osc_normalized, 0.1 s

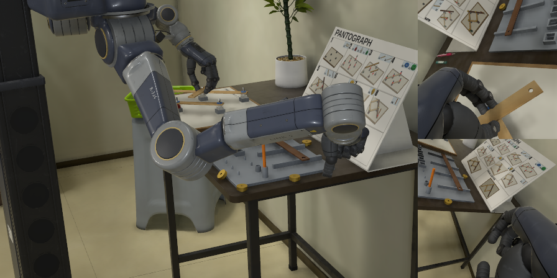R 359 -522 134, 6 30 -95, 70 67 26, 16, tips 18 25 107, 17 68 108, 6 43 74, -10 40 66, -22 39 60. L 476 291 93, 0 -1 -100, -62 79 -1, 14, tips 15 -32 124, 23 -61 125, 6 -61 125, -10 -43 56, -22 -42 51. Base. Camera -366 -1539 629, 40 86 -33, 90 -44 -6

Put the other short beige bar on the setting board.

[0.000, 0.000, 0.000, 0.000, 0.000, 0.000, 0.66, 0.000, 0.000, 0.000, 0.000, 0.000, 0.000, 0.000, 0.000, 0.000, 0.000, 0.000, 0.000, 0.000, 0.000, 0.000, 0.008, 0.137, -0.003, 0.003, -0.002, -0.057, 1.00, 0.000, 0.000, 0.000, 0.000, 0.000, 0.000, 0.000, 0.000, 0.000, 0.000, 0.000, 0.000, 0.000, 0.000, 0.000, 0.000, 0.000, 0.000]
